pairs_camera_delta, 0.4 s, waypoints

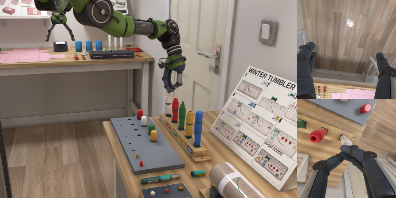R 93 -41 1281, -12 90 41, -67 -38 63, 0, tips 0 0 142, 12 -4 143, -12 1 146. L -524 -358 1842, -2 94 33, -93 10 -35, 126, tips 0 75 145, 12 -74 147, -12 -74 147. Base. Camera 519, 2 -94 -33

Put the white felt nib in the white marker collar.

R: position x=+0 y=-3 z=-1 rotation rx=+0.1 ry=+0.0 rz=-0.1 thumb thumb_x=+0 thumb_y=+2 thumb_z=-1 index index_x=+0 index_y=+1 index_z=+1 middle middle_x=+0 middle_y=-4 middle_z=-2 | L: position x=+0 y=+0 z=+0 | base forward=+0 left=+0 turn_left=+0.0
